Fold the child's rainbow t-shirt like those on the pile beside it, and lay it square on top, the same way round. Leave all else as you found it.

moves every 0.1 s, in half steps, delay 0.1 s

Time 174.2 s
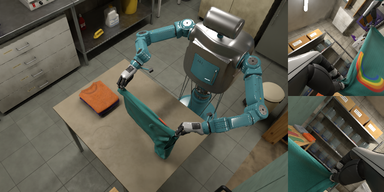C555 R478767453468589468437455437000t513544624i518556624m503554625e507761553 L551768380446584497584554503000t514468624i521453625m503456624e660761408

R526540530503500497500 L531542527500510498500
R528542531503500497500 L530542529500510498500
R530546533505500497500 L530542529500510498500
R532546533 L530544529500510498500
R534546534503500497500e501512535 L532544530500510498500
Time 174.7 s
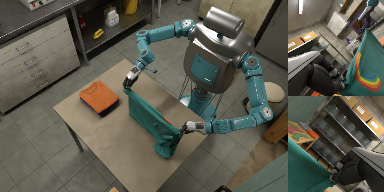C555 R486778461470591470436458436000t513544624i518556624m503554625e507767561 L559779388447585502584553496000t515467624i521453625m503456624e670767410

R534546534503500497500 L532544532500512498500
R532546533505500497500 L532544532500512498500
R532548533505500497500 L532548532501512496500e533510509
R530546533503500497500 L534548532499512496500
R530546533503500497500 L534548532498512498500
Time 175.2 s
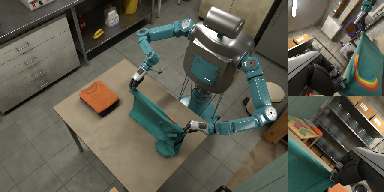C555 R494791470473592473435461435000t513544624i518556624m503554625e508770570 L568791397449586507585552487000t515467624i521453625m503456624e679771412

R530548533505500497500 L534548532500512498500
R530548533505500497500 L534548532500512498500
R532548533503500497500 L533548536500514498500
R531548535503500497500 L534548534498514498500
R531548535503500497500 L534546532498514498500
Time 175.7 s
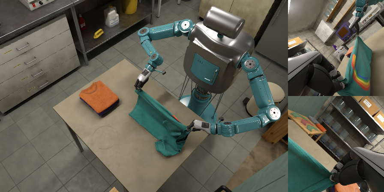C555 R503803479475594475434465433000t513544624i518556624m503554625e511775578 L576803406451586513583550477000t515467624i521453625m503456624e686776416

R530546533505500497500 L532548532500512498500
R530544533505500497500 L532548533500512498500
R530544533503500497500 L532546532498512498500
R530542533503500497500 L530540529498512498500
R530542531e506506520 L529538529500512498500e517502508
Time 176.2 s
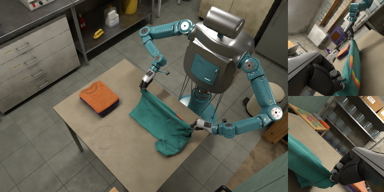C555 R511815488478595478433469432000t513544624i518556624m503554625e514778585 L585815414454587517581549468000t515467624i521453625m503456624e692779419

R529542529503500497500 L527538528500512498500
R527540528503500497500 L527538526498510498500
R525538528505500497500 L527536526498510498500
R523534525 L525534524500510498500
R522528521502500498500 L524532520500510498500
